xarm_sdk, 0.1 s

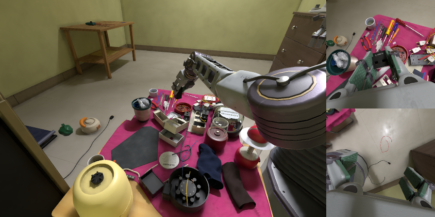R 465 -365 382, 0 0 -100, 0 -100 0, 112. L 716 367 190, 60 -3 -80, -6 -100 0, 32. Camera 128 787 567, 71 -40 -58, -48 -88 0
right.set_servo_cartesian([465.5, -365.3, 381.9, -180.0, 0.1, 0.0])
right.set_gripper_position(849)
left.set_servo_cartesian([715.7, 366.7, 189.8, -179.9, -37.0, -3.5])
left.set_gripper_position(246)

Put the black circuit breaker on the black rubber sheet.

right.set_servo_cartesian([465.4, -365.2, 381.7, -180.0, 0.1, 0.0])
left.set_servo_cartesian([698.8, 402.3, 191.3, -179.9, -37.0, 0.0])
left.set_gripper_position(0)
